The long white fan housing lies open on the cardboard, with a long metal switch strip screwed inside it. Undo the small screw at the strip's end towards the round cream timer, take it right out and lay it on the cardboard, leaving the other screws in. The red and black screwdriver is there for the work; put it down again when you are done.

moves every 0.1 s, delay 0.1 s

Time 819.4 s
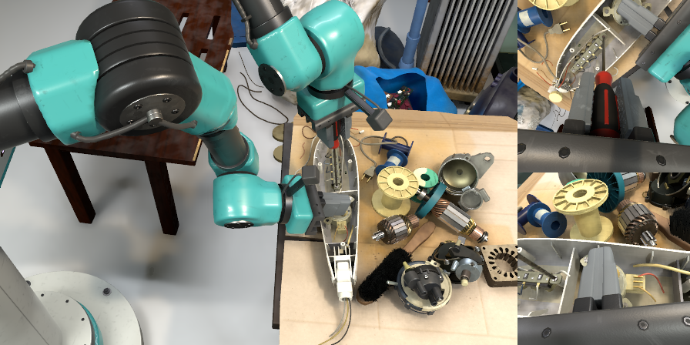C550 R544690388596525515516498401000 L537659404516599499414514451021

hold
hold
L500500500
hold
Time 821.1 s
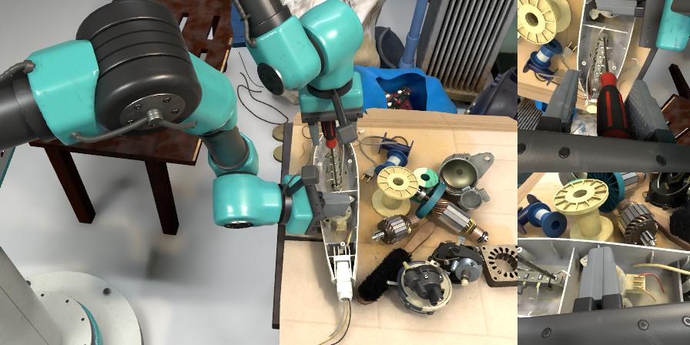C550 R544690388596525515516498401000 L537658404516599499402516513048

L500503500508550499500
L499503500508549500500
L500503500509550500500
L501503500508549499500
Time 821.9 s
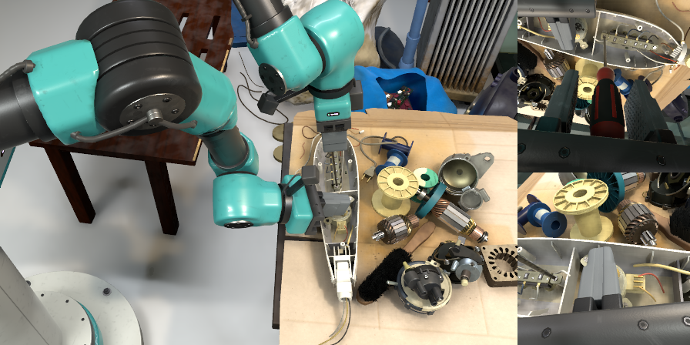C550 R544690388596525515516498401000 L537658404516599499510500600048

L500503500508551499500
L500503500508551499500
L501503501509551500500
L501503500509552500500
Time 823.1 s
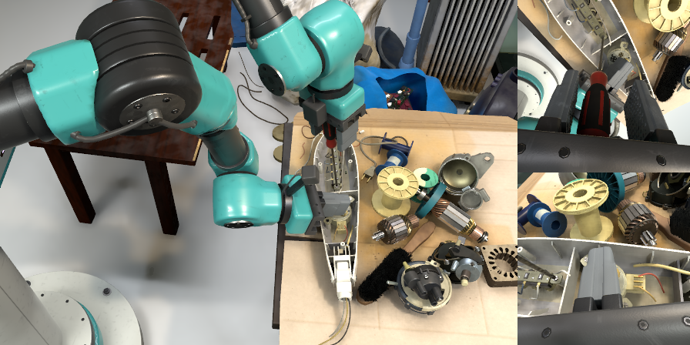C550 R544690388596525515516498401000 L537659404516599499560490421048

L500503500508552499488
L500503500508551499500
L501503501508551500500
L501503500507540500475
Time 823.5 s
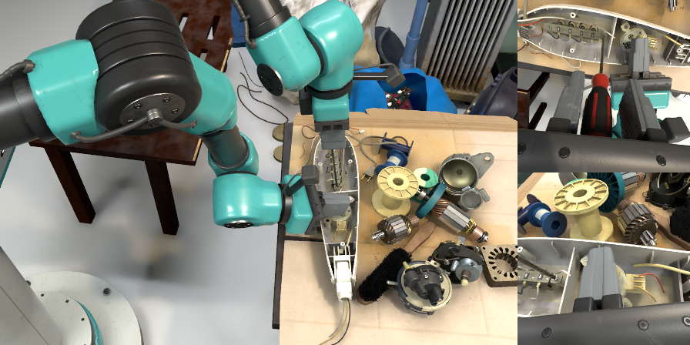C550 R544690388596525515516498401000 L537659404516599499485502401036

L500503500503518500500
L500503500
hold
L501503500500498500500
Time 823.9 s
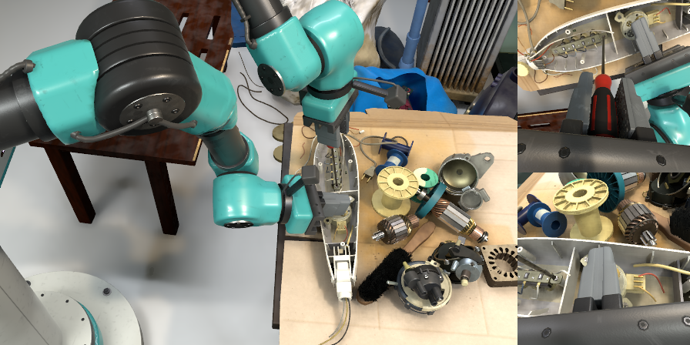C550 R544690388596525515516498401000 L537659404516599499451507413023

L501503500499496500500
L501503500498484500500
L500503500495465500500
L500503500492452501500
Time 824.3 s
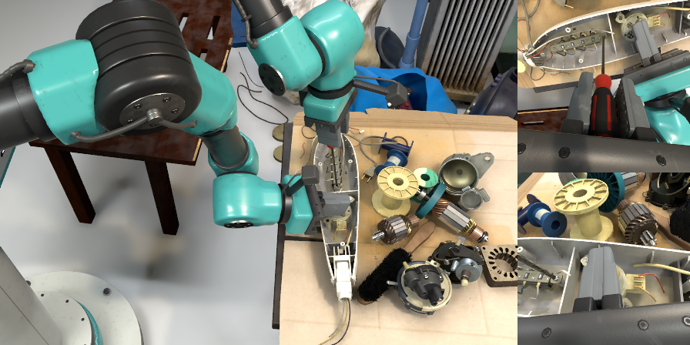C550 R544690388596525515516498401000 L537659404516599500460506408023

L501503501491448501500
L501503500492447501500
L500503500492447501500
L500503500492448501500
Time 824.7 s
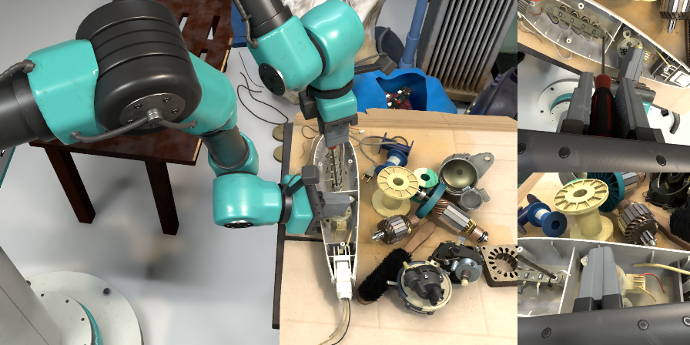C550 R544690388596525515516498401000 L537659404516599499534494406023

L500503500492447501500
L500503500492447501500
L500503500491448501500
L501503500491448501500
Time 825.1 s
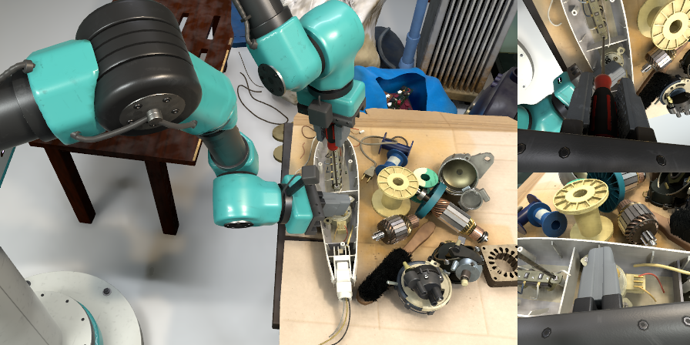C550 R544690388596525515516498401000 L537658404516599500590485459023

L501503500492448501500
L500503500492448501500
L500503500491446501500
L500503500491447501500
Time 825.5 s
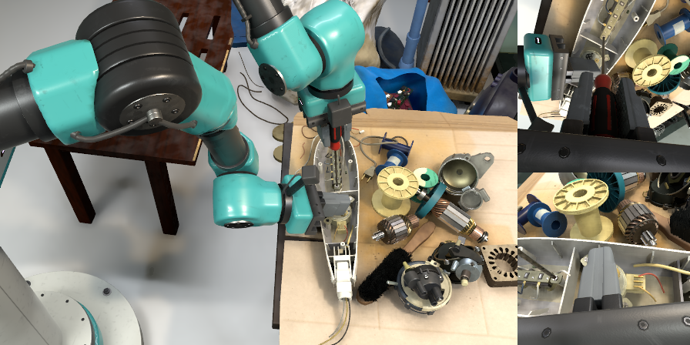C550 R544690388596525515516498401000 L537658404516599499592485536023

L501503500491448501500
L501503500491448501500
L500503499492448501500
L500503499492448501500
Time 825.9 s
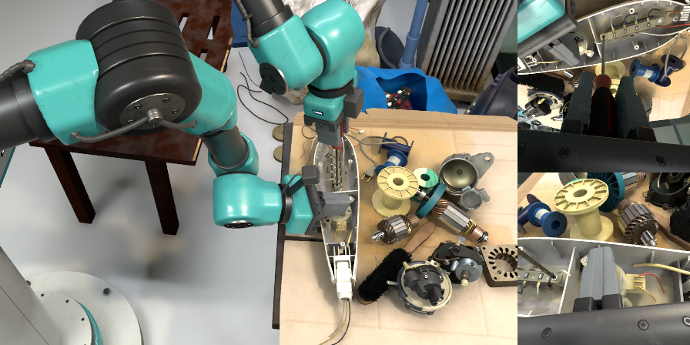C550 R544690388596525515516498401000 L537658404516599499538495592023

L501503500491448501500
L501503500491448500500
L500503500491448500500
L501503500491448500500
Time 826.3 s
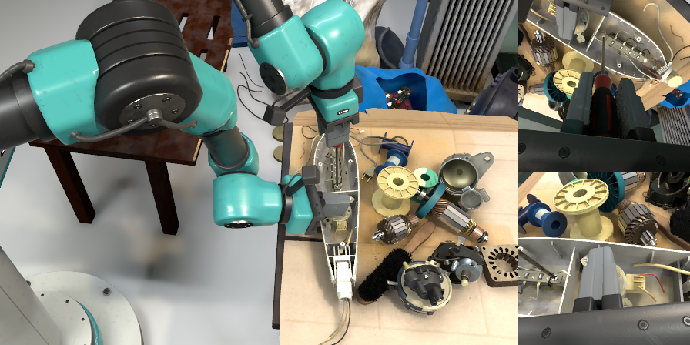C550 R544690388596525515516498401000 L537658404516599499461507592023

L501503500491447501500
L501503500492447501500
L501503500492447500500
L501503500492448500500
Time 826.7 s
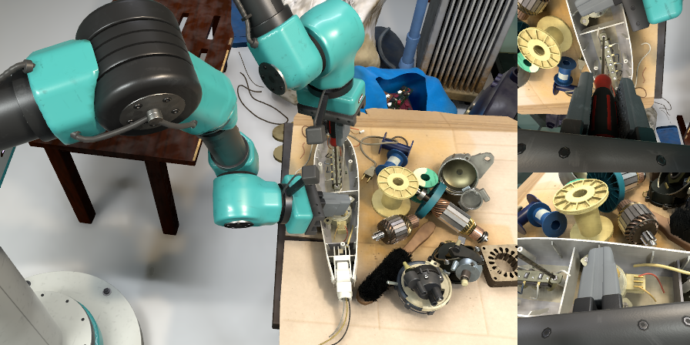C550 R544690388596525515516498401000 L537658404516599499408515536023

L501503500492448500500
L501503500492449500500
L501503500495467500500
L501503500498487500500
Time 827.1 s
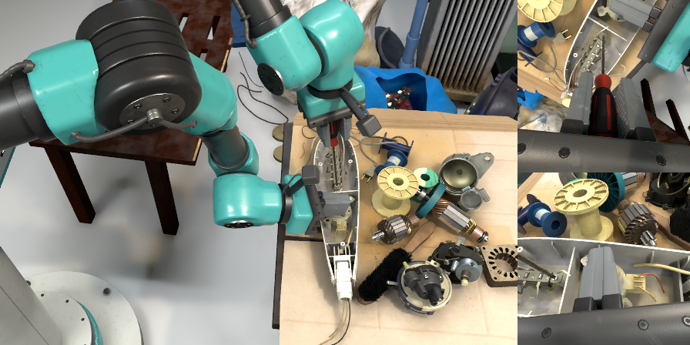C550 R544690388596525515516498401000 L537658404516599499409515460023

hold
hold
L500500500500500500500
hold
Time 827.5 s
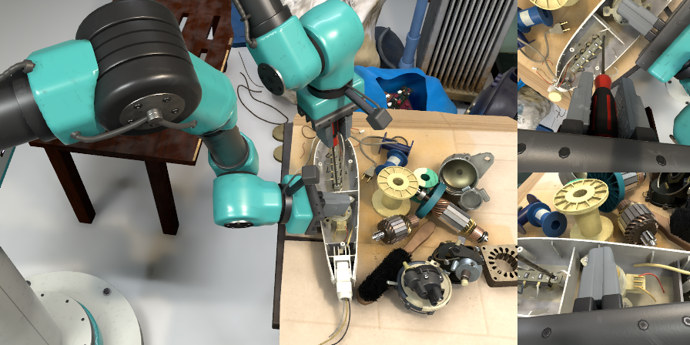C550 R544690388596525515516498401000 L537658404516599499414514451023

hold
hold
L501501500500500500515
L501501500500500500511
hold
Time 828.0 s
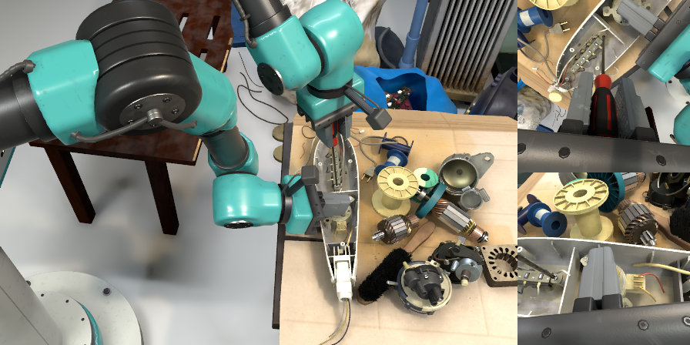C550 R544690388596525515516498401000 L537658404516599499414514451026

hold
L500501500501506500514
L500502500504525500500
L500503500507543500500
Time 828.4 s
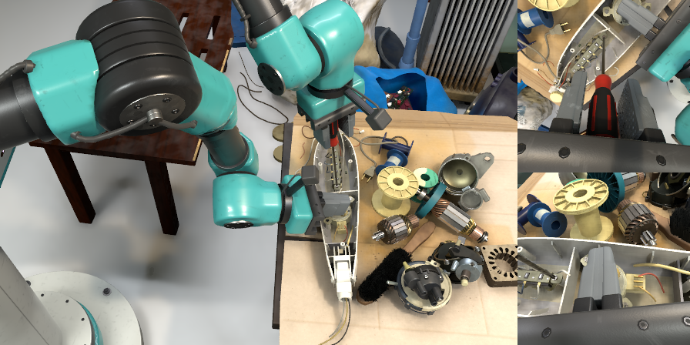C550 R544690388596525515516498401000 L537658404516599499412514454036

L501503500508550499500
L501503500508551499500
L500503500508550500500
L500503500508550500500
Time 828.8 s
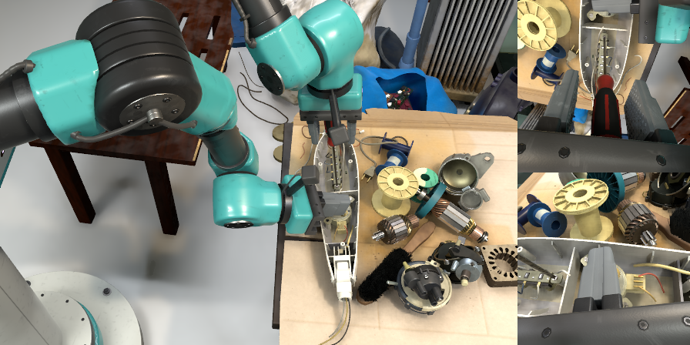C550 R544690388596525515516498401000 L537658404517599499404516523048

L500503500508550499500
L500503501508550499500
L501503501508549500500
L501503500508549500500
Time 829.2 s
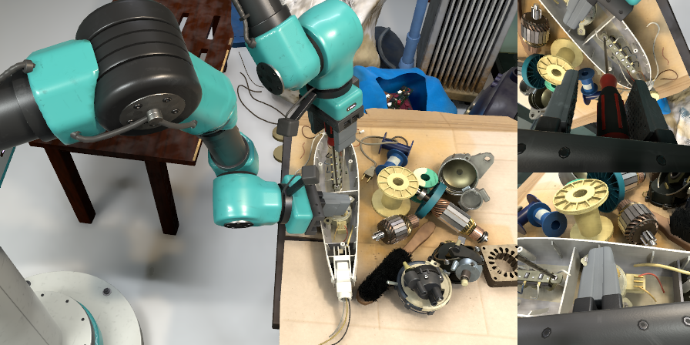C550 R544690388596525515516498401000 L537658404516599499448510585048

L500503500508549499500
L500503500508549499500
L501503500508549500500
L501503500508550500500
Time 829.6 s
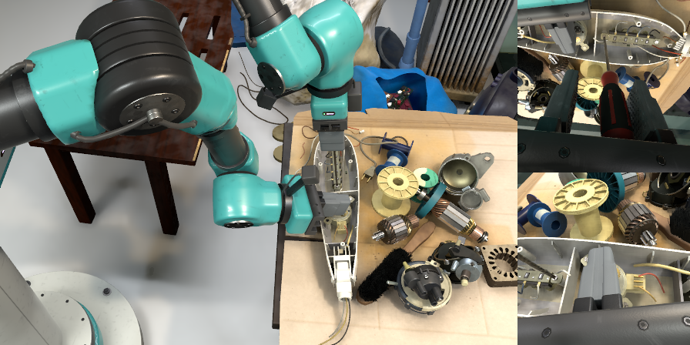C550 R544690388596525515516498401000 L537658404516599499521498598048

L500503500508551499500
L500503500509552499500
L500503500509552499500
L501503500508552500500
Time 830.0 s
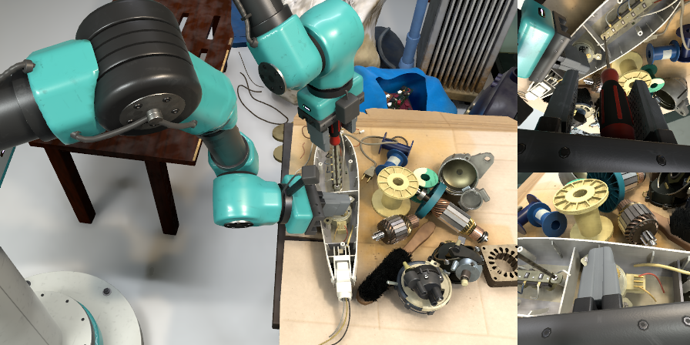C550 R544690388596525515516498401000 L537658404516599499583487554048

L501503500508552500500
L500503500509552499500
L500503500509552499500
L501503500508553499500
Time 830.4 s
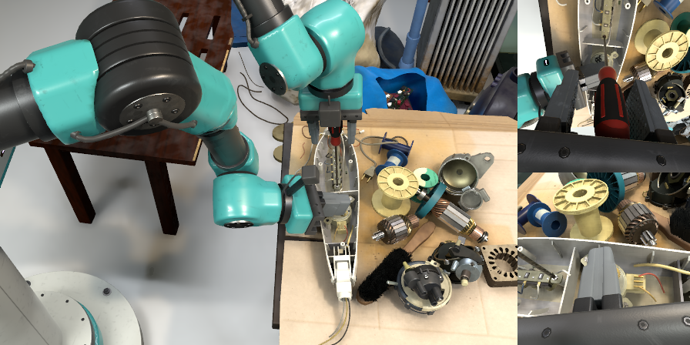C550 R544690388596525515516498401000 L537658404516599499596485478048

L501503500508552500500
L500503500508551500500
L500503500508552499500
L501503500508552499500
